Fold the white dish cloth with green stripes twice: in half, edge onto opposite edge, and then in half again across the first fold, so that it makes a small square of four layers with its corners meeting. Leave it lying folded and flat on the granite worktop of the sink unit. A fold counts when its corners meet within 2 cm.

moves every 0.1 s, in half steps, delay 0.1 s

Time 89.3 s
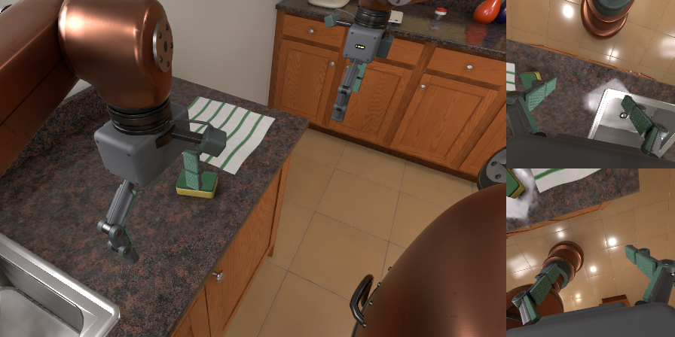C543 R559596411500600500546500589138e643512384 L472597327500600500454500411138e454542242

hold
R500504500 L500504500
R500516500e502522506 L500516500e495528503
R500532500e500540507 L500534500e489552505
R499550498e500556507 L500552500e486572507
R497564499e496558505 L497564499e485578506
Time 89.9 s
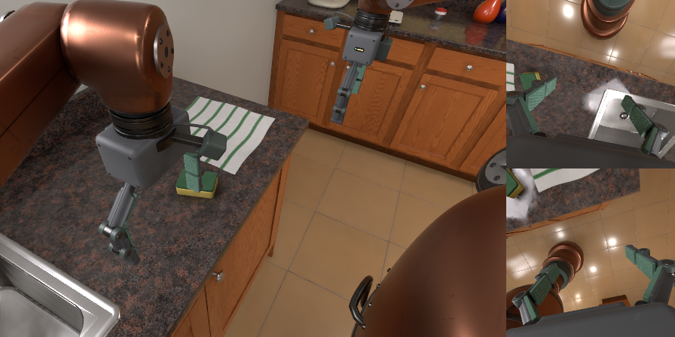C543 R559599411500600500546500589138e643517385 L472600327500600500454500411138e453549243

R497562499e496554501 L497562499e485574506
R500556500e493550497 L499558498e486570507
R500550500e494548495 L500552500e486564507
R502550499e495548493 L500550500499500498500e486564507
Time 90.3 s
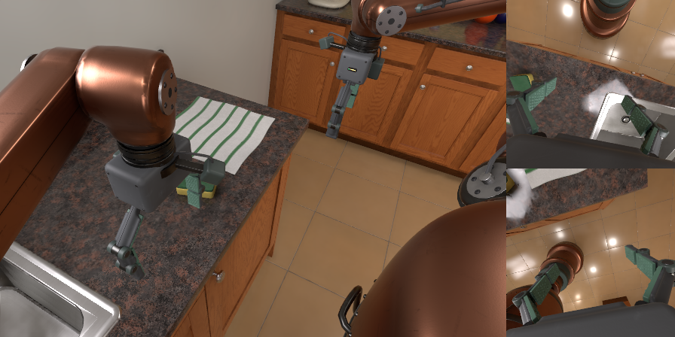C543 R559609412500600500546500589138e642526385 L471611327500600500454500411138e450561244

R502554499499500498500e494548495 L500554500e486564507
R500554500e493548493 L500554500e486566507
R500556500e493548493 L502556499e483568507
R499552498e496548491 L502552499e483566507
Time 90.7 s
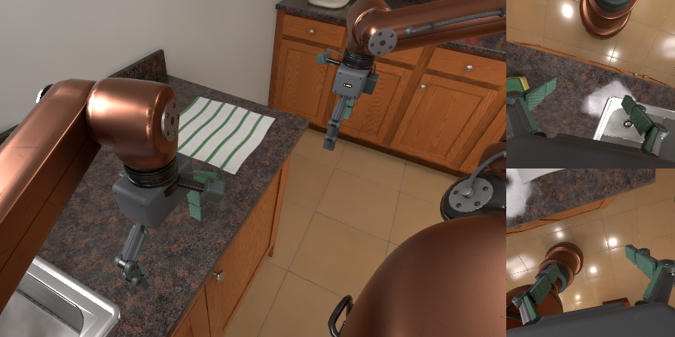C543 R559617412500600500546500589138e641532384 L471619327501600500454500411138e448569245

R502548499e498548487 L501548497e483564507
R502538499501500502500e500546483 L502536499501500502500e484558509
R503524498e503534486 L502522499e488544508
Re504520492 L502508499
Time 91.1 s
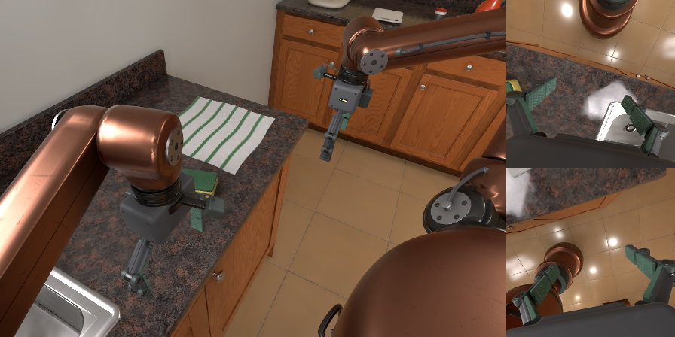C543 R559626412500600500546500589138e641540382 L471627327500600500454500411138e445580246

hold
hold
hold
hold
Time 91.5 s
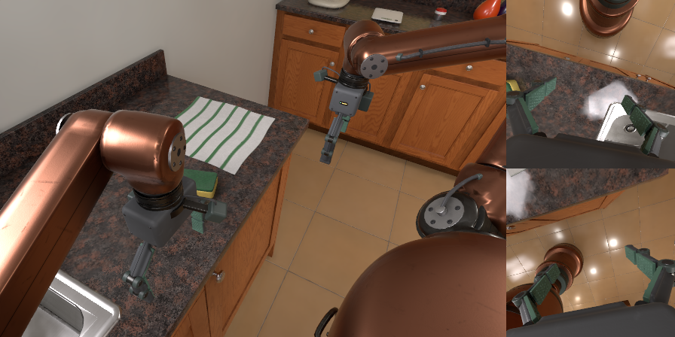C543 R559627411500600500546500589138e641542381 L472627327500600501454500411138e445583247

hold
R489500512502492499494 L500500517502492496495e503490505
R475500527501482497485 L496498537503484491485e507480514
R457502547501472497500 L492496562506472484500e512484531
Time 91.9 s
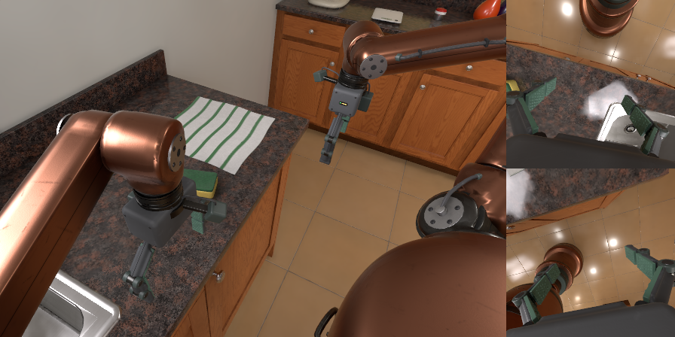C543 R559627412500600500545500589138e641543381 L472628327500600501455501411137e445583247

R446504559501464494481 L490496577506466481481
R441502565502460496500 L490494587510460479500
R439502566502458496488 L491494589510460479489
R437502568502458496500 L489494590510458479500
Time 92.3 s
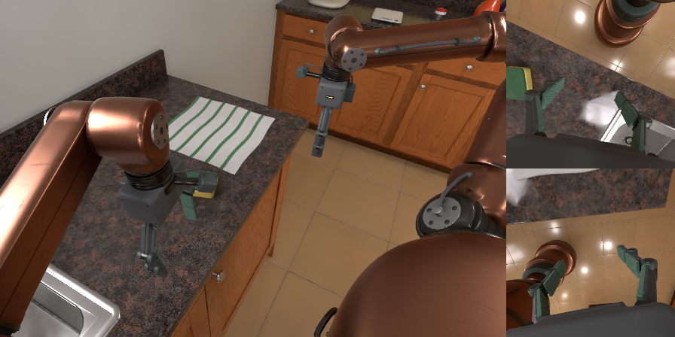C543 R551627420503600501528499596114e634551395 L470627339510599504472507404113e447581253

R437502568502458496485 L491494589510458479485
R437502568504458495500 L491494589510458479500
R437502568504458495485 L491494589511460478485
R437502568504458495500 L491494589511460478500
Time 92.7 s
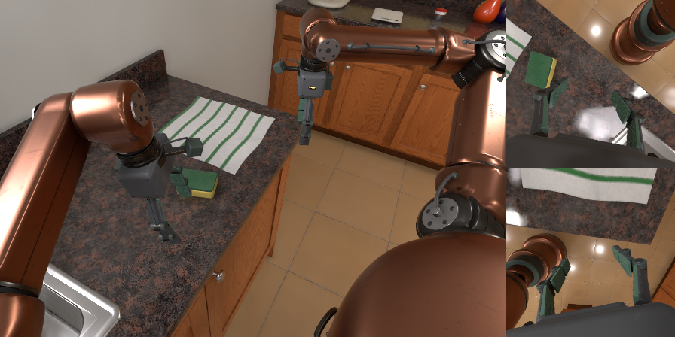C543 R540627432504600502503498600096e625569411 L469626354521597513497513401095e450584262

R436502566504458495484e406598550 L491494589511458478486
R436502566504458495500e411558533 L491494589510458479500
R438500565504458495485e413526521 L493494588510458479484
R438500565505458497500e420510514 L493494588510458479500
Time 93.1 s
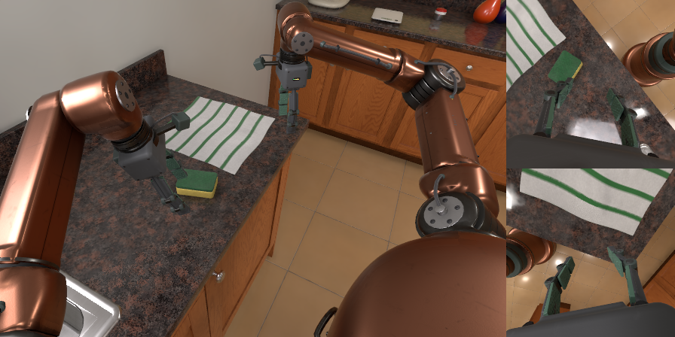C543 R530628443507600504479498598076e609588421 L467625369529593523523517404077e454587270

R439500566505458497485 L493498588510458479485
R439502566505458497500e427492507 L493500588512458479500
R439502566505458497487 L494502587512458479488
R437502568505458497500e428472498 L494504587511458478500
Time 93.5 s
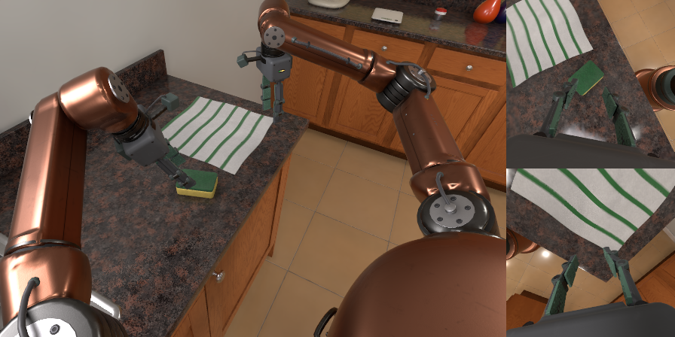C543 R520628454508599506456498590058e595591423 L466625384534587535547517413058e459589278

R437504568505458497491e426482495 L495508588510458479490
R437506570505458497500e418488494 L493514592510458479500
R437506570505456497492 L495514591510458479492
R438506569505456497500 L496516590510458479500
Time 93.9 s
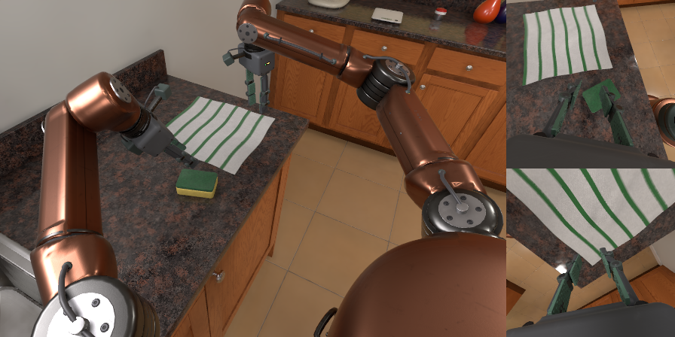C543 R509630466509599509435499576045e582588423 L465626399535581547568513428044e465593286

R440508568505456497492 L495520588510458479492
R438510569506458498500 L495524591511458480500
R442510567506460498495 L494522587511460480495
R455504551506470498500 L498516567509470484500
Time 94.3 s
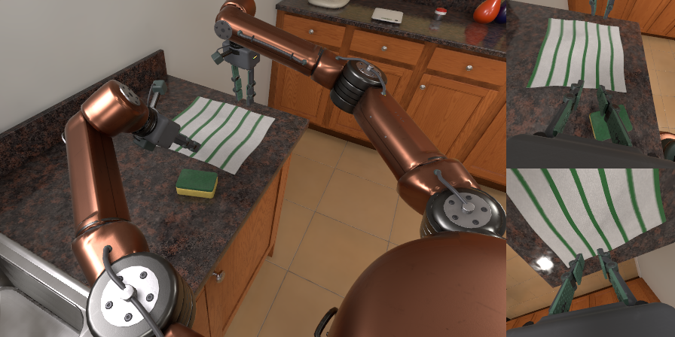C543 R499631477509599512418500558033e564589420 L464630414532574559584506447033e474596295

R472500534506480498500 L498508543506480491500
R485496520504488499500 L500504524505488497500
R489496515504492499500 L503500518503492498500
R489498512503492501500 L503502515503494498500e511510505
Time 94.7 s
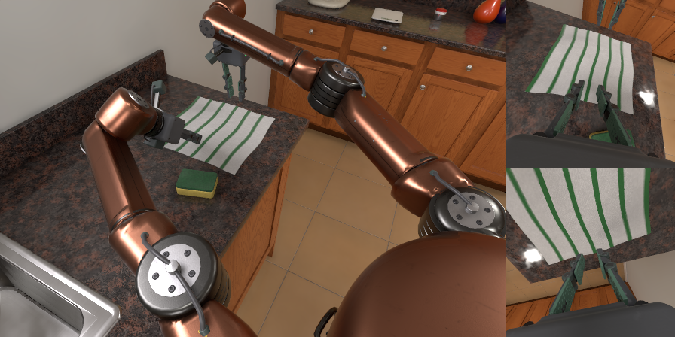C543 R493633484508599514411501545030e552589415 L464632423529569566591501459030e483597302

R488500511 L499506513501492497500e506512501
R495500511503496501500 Le491514494
R495498503 L495508503
L497504499501498497500
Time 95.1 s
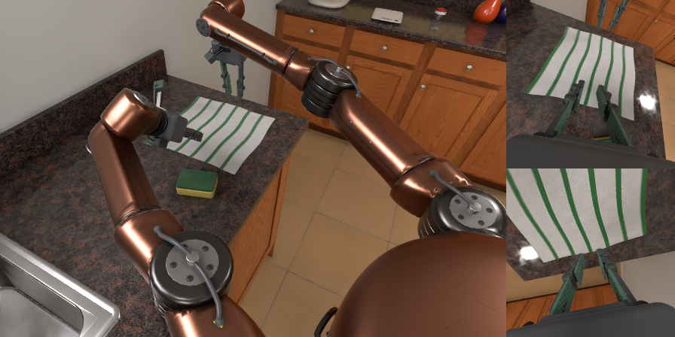C543 R491633486507599515409500542030e547588413 L464633425527569567593500463030e485598302

L500500500
hold
hold
hold
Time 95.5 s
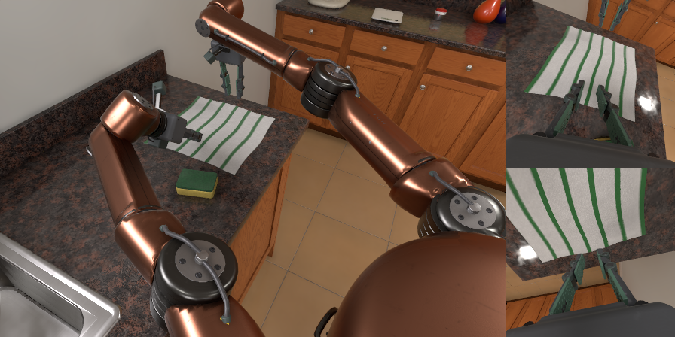C543 R491633486507598516409500542030e547588413 L464633425527568568593499464030e485599303

hold
R502496499
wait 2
R499514498500498500500 L498510501503500501500e482502488
R497532499 L497526502506500501500e464506476
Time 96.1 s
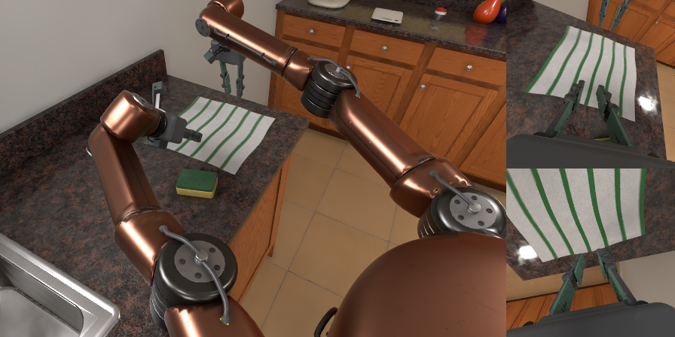C543 R491632486507598516409500542030e547588413 L464633425527568568593499464030e485599303

R496550501 L494544502507498500500e451516468
R493556500498498501500 L493552500506498498500e461522471
R494552499 L497548499
R499540498 L499540498
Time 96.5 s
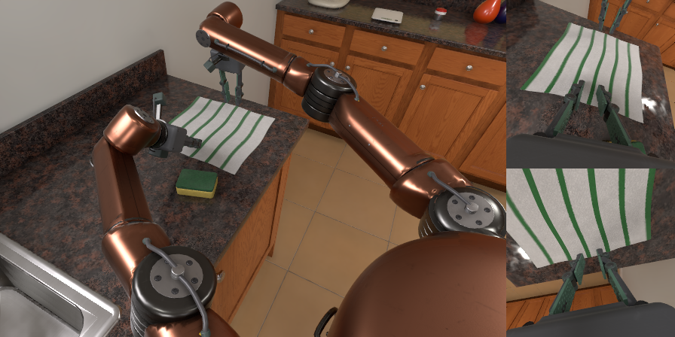C543 R490640486507598516409500541030e548591414 L463640425527566570593500464030e479601298

R502526499 L500526500
hold
hold
hold
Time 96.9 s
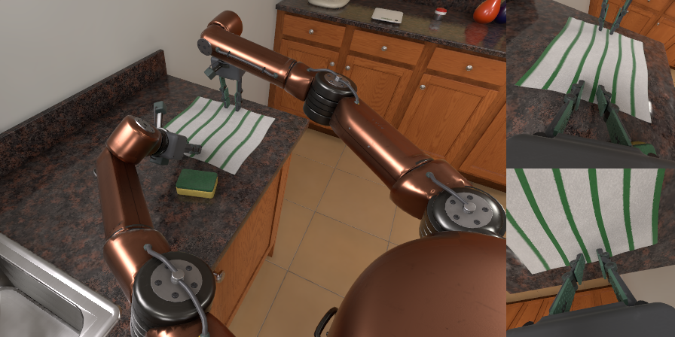C543 R490645486507599516409500540030e550594415 L463645426527566570593500464030e478605298

L501498497
hold
hold
hold
R500502500
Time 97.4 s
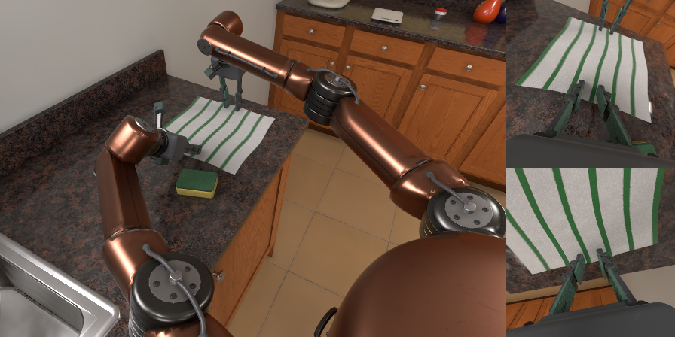C543 R490645486507599515409500540031e550594415 L463645425527566570593500464030e478604298

R500504500
hold
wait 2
R500504500500500500490 L500500500500500500492
R500502500500500500490 L500500500500500500485
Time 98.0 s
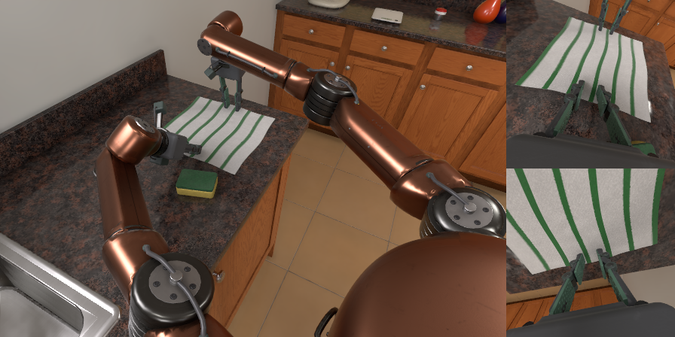C543 R490645486507599515409500540030e550594415 L463645425527566570593500464030e478604298

R500502500500500500490
R500502500498500501490 L500500500498500501484
R500500500498500501490
R500500500498500501492 L502498499498500501491
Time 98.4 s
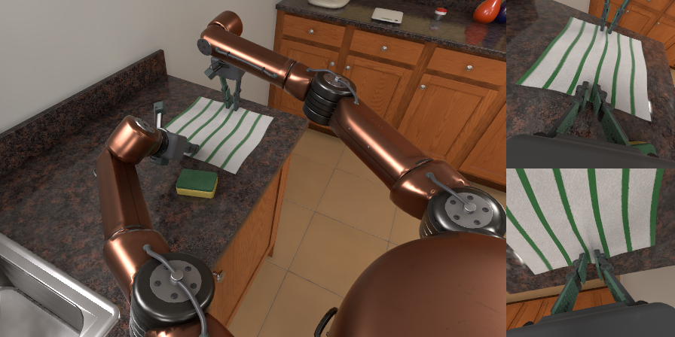C543 R490645486507599515408500540016e549594415 L463645425527566570593500464008e478604298

R500500500498500501495 L500498500498500501500
hold
R501498497498500501500 L500498500498500501500
R502498499
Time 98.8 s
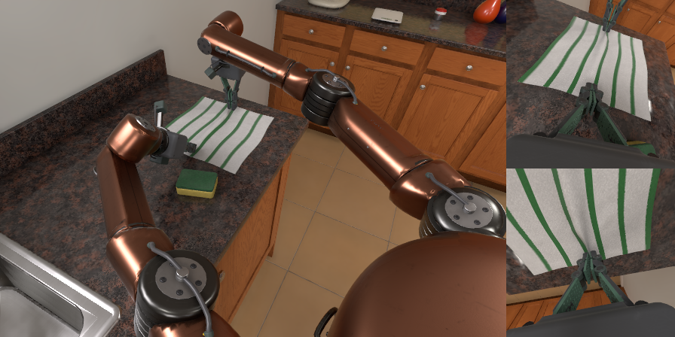C543 R490645486506599514408500540002e548594414 L463645426526567570593500464000e480604299

R502498499498500501500 L502500499498500501500
L502498499498500501500
hold
hold
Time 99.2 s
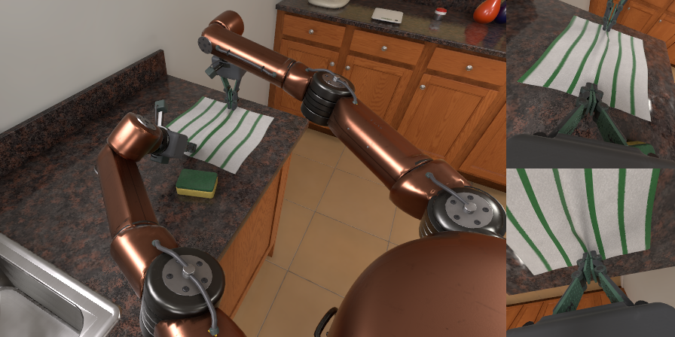C543 R490645486506599513408500540002e548594414 L463645426526568569593501464000e481605300

hold
hold
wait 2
L501498497
hold
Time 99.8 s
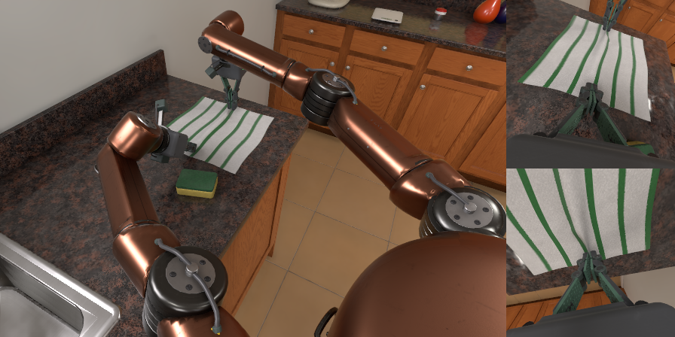C543 R490645486505599513408500540002e548594414 L463644426526568569593501464000e482605300

hold
hold
hold
L500500500502500499513
L499498498502500499527
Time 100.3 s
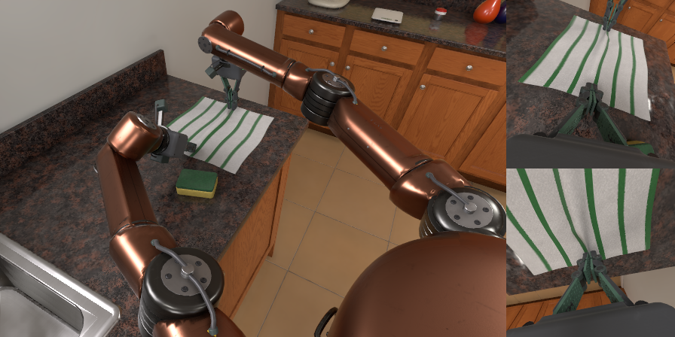C543 R490645486505599513408500540002e548594414 L463644426526568569593501464000e481604300

L501498497503502498500
L501498497504502499526
L501506497
L499512498503500498500
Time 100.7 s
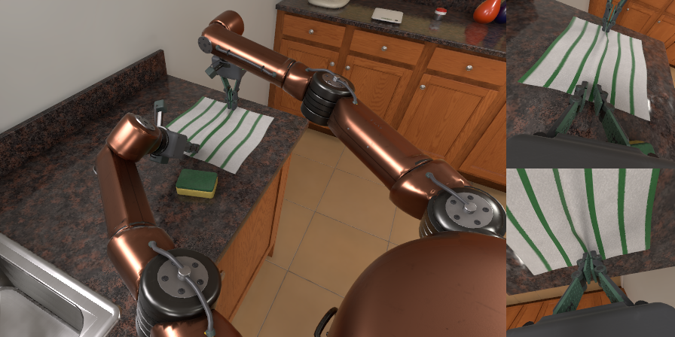C543 R490645486505599513408500540002e548594414 L463644425527567570593501464021e480604299

hold
hold
hold
L502506499499500503490
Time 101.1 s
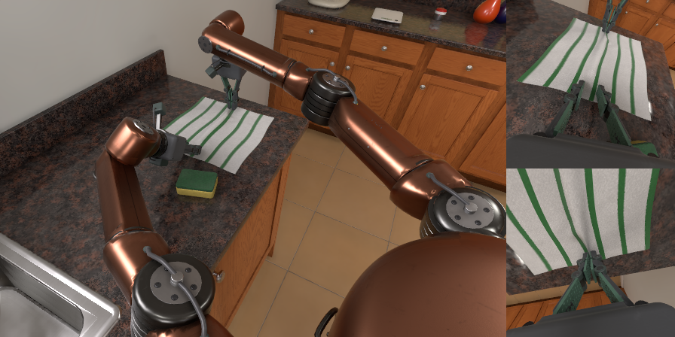C543 R490645486505599513408500540002e548594414 L462645425528565571593500464030e478605298

L502506499501500502490
L502506499501500502490
L497506499500500500490
L499506498500500500490
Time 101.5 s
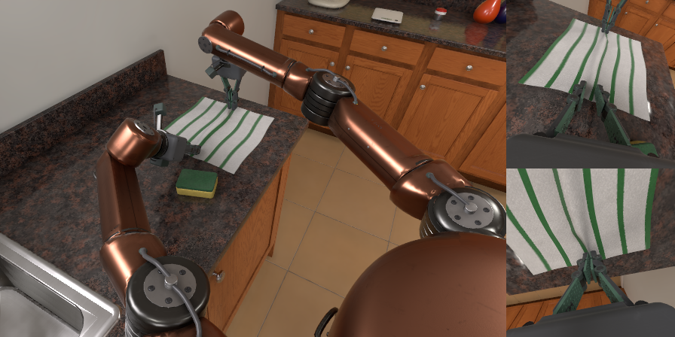C543 R490645486505599513408500540002e548594414 L463645425527564571593500464020e477605296

L499504498500500500492
L499504498502500499494
L499504498
hold
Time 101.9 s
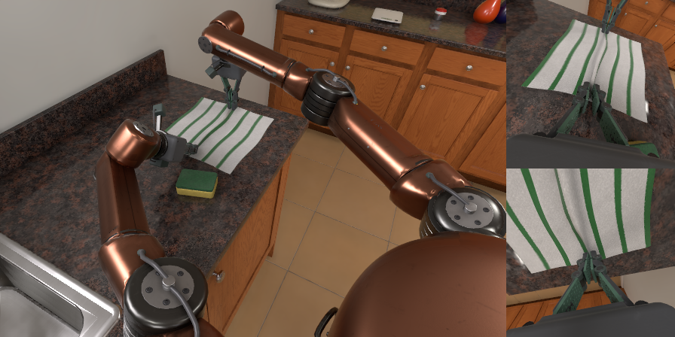C543 R490645486505599513408500540002e548594414 L463645425528564572593500464007e476605296

L502504499501500502495
hold
L499504498503500501500
hold
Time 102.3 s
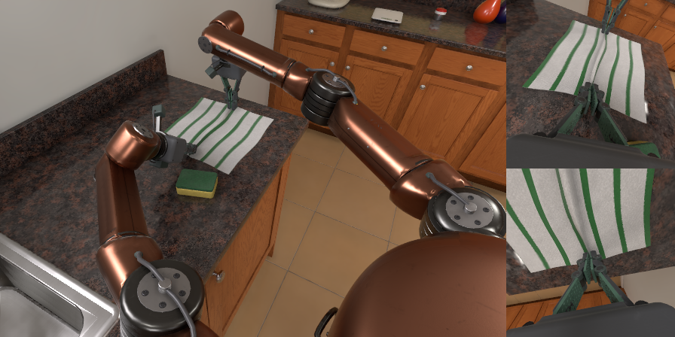C543 R490645486505599513408500540002e548594414 L463645425528563572593501464002e475605295

hold
hold
R501480497501500502500 L501484497501500504500
R501456494503500505500 L501460494501500509500
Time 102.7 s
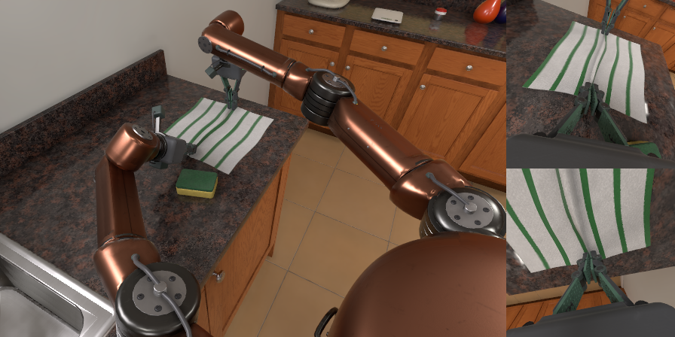C543 R490645486505599513408500540002e548594414 L462645425528562573593500464002e474606295

R502422492506500513500 L502422492503500515500
R503394486510500518500e576460525 L503392486504500517500
R506376484511500519500 L503372483506500520500
R505370482512502521500 L503366483506500523500e479390463
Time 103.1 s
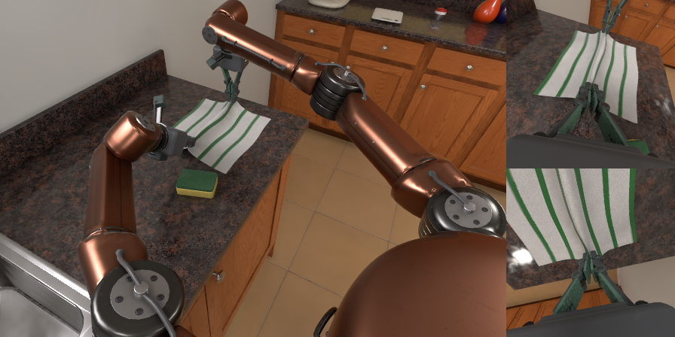C543 R490635486500599516409494540002e556591417 L462636424523563574593507464002e469597291

R503372483512502521500 L503368483506500523500
R503378483511502519500 L503376486505500521500
R504400488509500516500 L504398488504500517500
R500426490505500511500 L502424492504502512500
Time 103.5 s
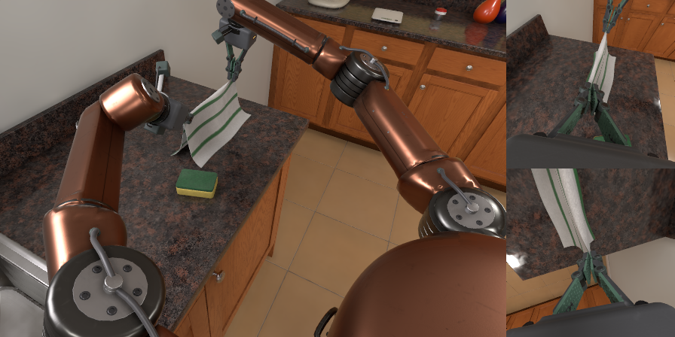C543 R491614483489597524411480540002e566583419 L463614422515563576592520465002e467580285

R501458494 L498456494
L501480497502502503500
R502494499501500502500
R500498500
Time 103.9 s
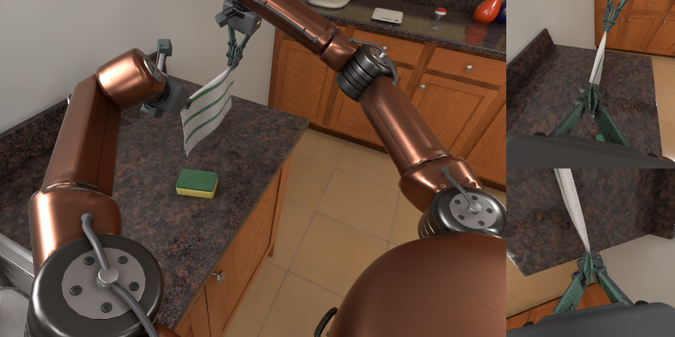C543 R491604482484595526412475540002e568580419 L463604421512563577590526465002e467573284

hold
hold
hold
hold
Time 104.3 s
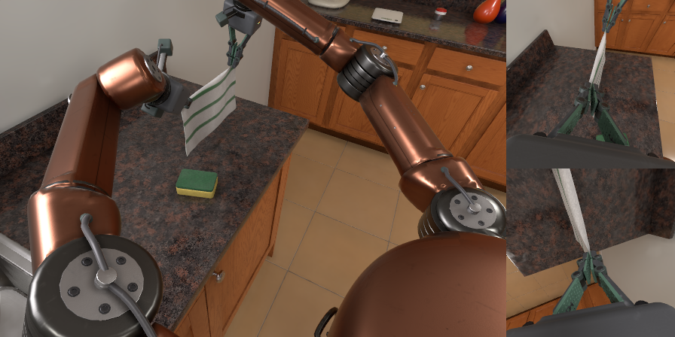C543 R491604482484595526412474539002e569580419 L463604421512562577590526465002e467573284

hold
hold
hold
hold
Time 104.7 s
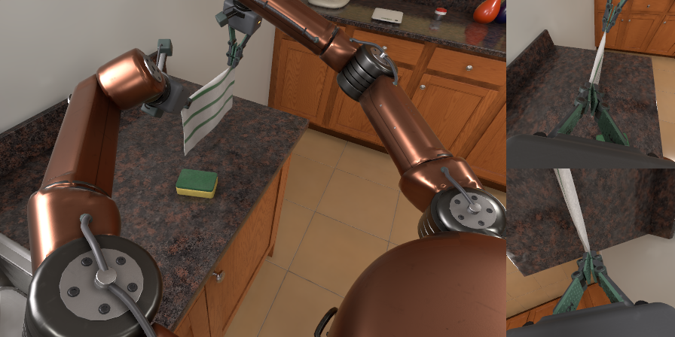C543 R491604482484595526412474539002e569580419 L463604421512562577590526465002e467573284

hold
hold
hold
hold
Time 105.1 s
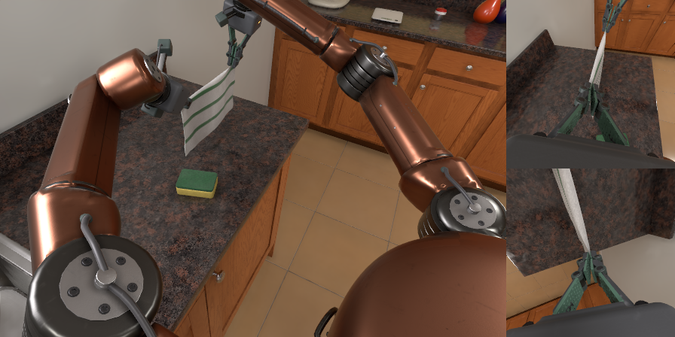C543 R491604482484595526412474539002e569580419 L463604421512562577590526465002e467573284

hold
hold
hold
hold
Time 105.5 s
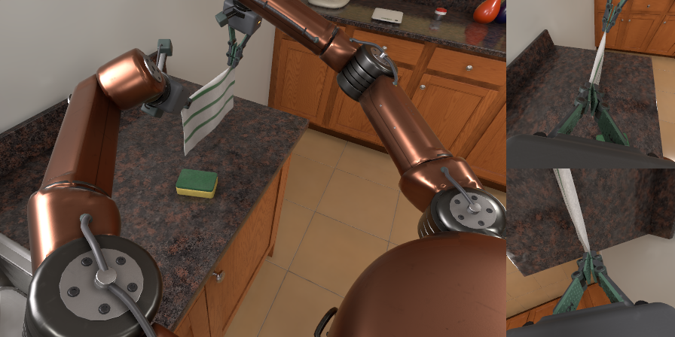C543 R491604482484595526412474539002e569580419 L463604421512562577590526465002e467573284

hold
hold
hold
R512512492 L511512495
R525528487 L524528489
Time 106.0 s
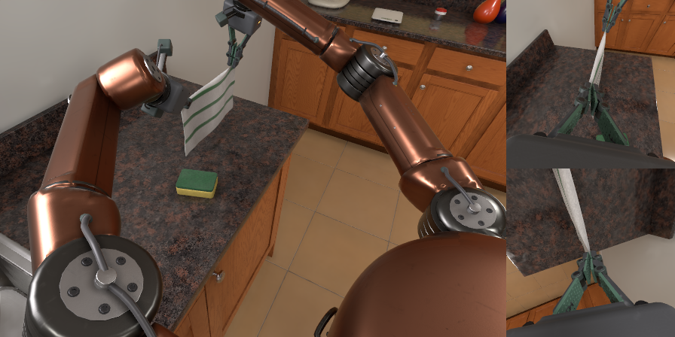C543 R491604482484595526412474539002e569580419 L463604421512562577590526465002e467573284

R542546480 L540548480
R555558477 L553556475501500502500
R563562471499500503500 L563562471501500502500
R567562471501500504500e622504504 L566562469501500504500
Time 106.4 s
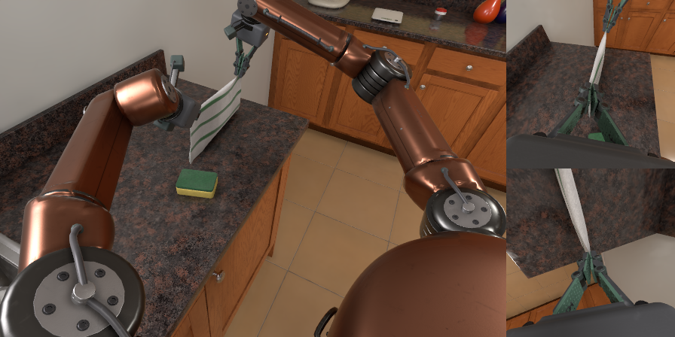C543 R498612479484595527412474539002e579583422 L470612418512562578590527465002e464573280

R570560468e620488495 L569562467501500504500
R571560466501500504500e617480487 L571560466501500504500
R573562464499500506500 L571562466501500504500
R571562466499498506500 L569560467501502504500
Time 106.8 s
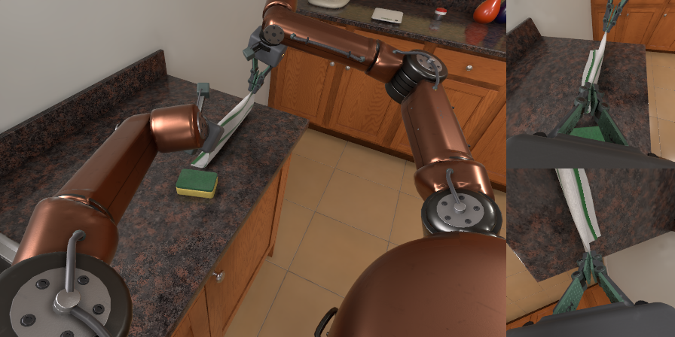C543 R509623474482594528413471539002e599583422 L481622413510561578589529466002e463568276

R572560467499498506500 L569562467501502504500
R572560467501500504500 L570562468501502504500
R570560468501500504500 L570562468501500504500
R568558468501500504500 L569560469501500504500
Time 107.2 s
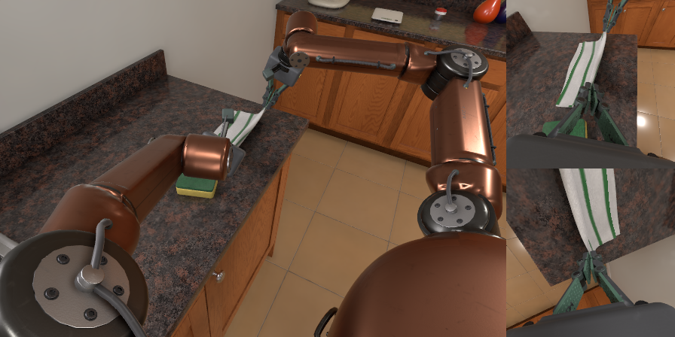C543 R521633468479593529413468539002e617577417 L493633408509561579588532466002e466561276

R559550474 L558550472501500504500
R547538477499500503500 L545540477501500504500
R529522485 L524522486
L512512492
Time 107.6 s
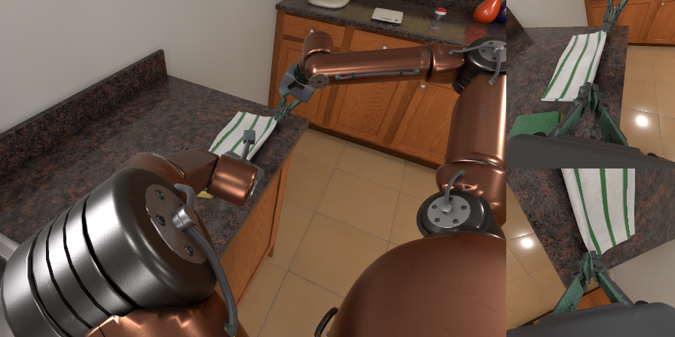C543 R530641464477593529414466538002e627570410 L502641404507560580587534466002e479550282

hold
R499500498
hold
hold
R502498499500500500512 L502496499500500500512
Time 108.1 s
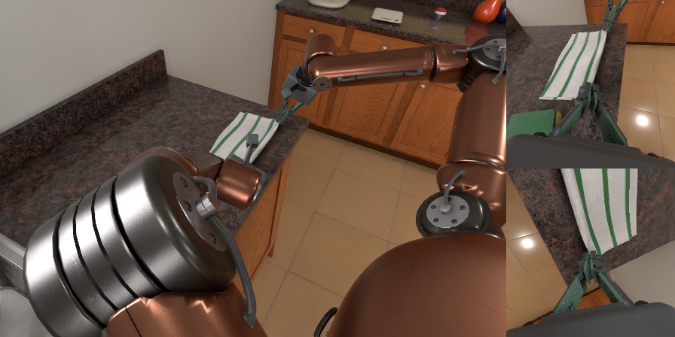C543 R531642464477593529414466539002e629568409 L503642403507560579587535466002e483548284

R502494499500500500519 L503494498500500500519
R505488497 L505486497
R508476494500500500521 L510476493500500500520
R511458488 L513454486
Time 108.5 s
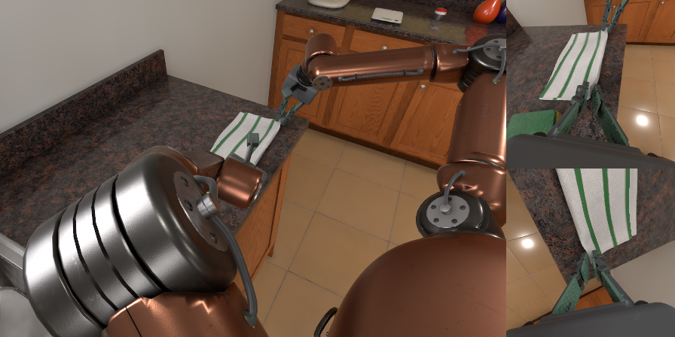C543 R532642464476593529414466539014e629568409 L503641403507560579587535466015e483547284

R510442483500502500510 L514436478500500500511
R504446481497514502500 L506430469501500497500
R491462480491528504506 L495440462498500494511
R481482479487540506500 L484452455496500491500
